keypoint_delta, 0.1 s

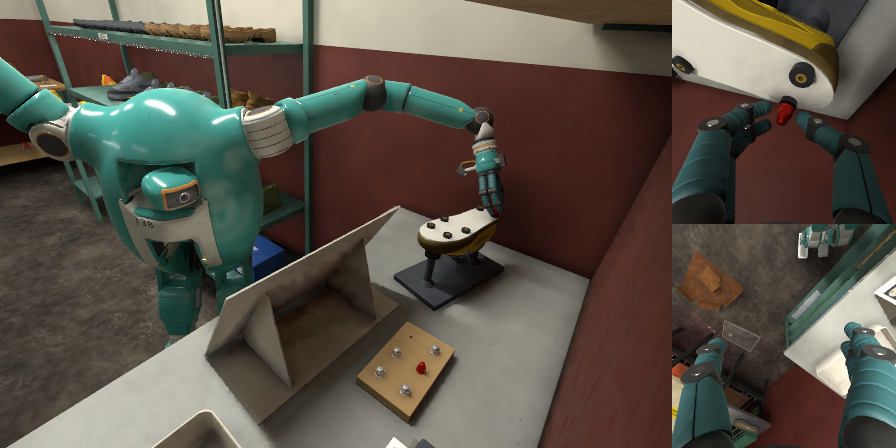R -672 132 438, 0 100 0, 100 0 7, 126, tips 0 -75 146, 12 74 147, -12 74 147. L 441 399 788, 21 81 -55, 68 28 68, 27, tips 0 22 146, 12 -22 147, -12 -22 147. Base. Camera 600, 2 51 86, 100 -4 0

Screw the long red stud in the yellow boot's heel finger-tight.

R500500500 L501492499496498497502500503t500500500i500499500m500500500
